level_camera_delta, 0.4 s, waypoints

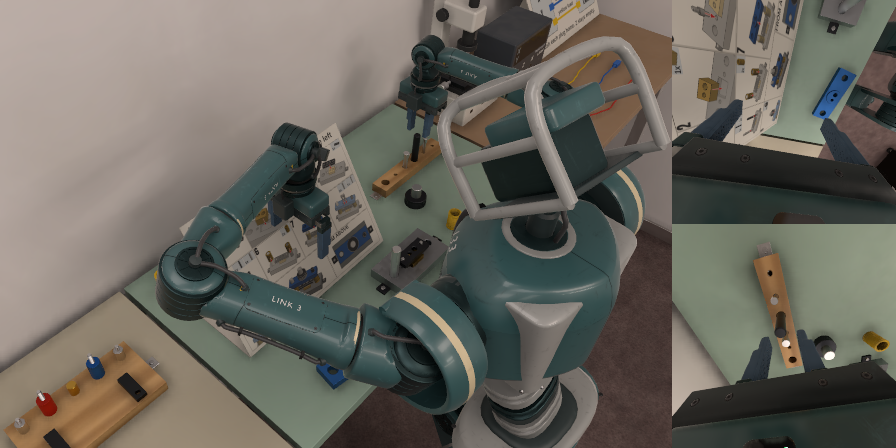R 213 938 1262, 0 100 -2, 74 -1 -67, 36. L -61 835 797, 0 100 0, 74 1 -67, 110. Base. Camera 1066, 1 71 70, 100 -1 0

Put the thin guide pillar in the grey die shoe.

R501539506501500500500 L500500500 B500500500
